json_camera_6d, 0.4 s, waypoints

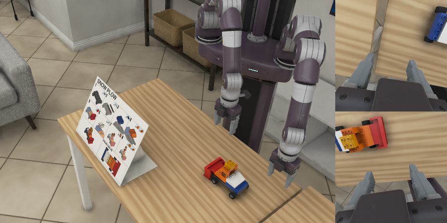R 234 61 1420, -2 77 63, -65 -49 58, 70. L 421 251 1311, -2 77 63, -65 -49 58, 66. Base. Camera 1159, 1 -77 -63
{"right": {"position": [0.234, 0.061, 1.420], "rotation": [-0.758, 0.402, -0.513, -0.651, -0.488, 0.581], "gripper": 0.070}, "left": {"position": [0.421, 0.251, 1.311], "rotation": [-0.762, 0.401, -0.508, -0.647, -0.490, 0.583], "gripper": 0.066}, "base": [0.000, 0.000, 0.000]}

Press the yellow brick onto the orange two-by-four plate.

{"right": {"position": [0.233, 0.059, 1.422], "rotation": [-0.759, 0.404, -0.511, -0.651, -0.492, 0.578], "gripper": 0.070}, "left": {"position": [0.422, 0.250, 1.309], "rotation": [-0.762, 0.404, -0.506, -0.647, -0.491, 0.583], "gripper": 0.066}, "base": [0.000, 0.000, 0.000]}
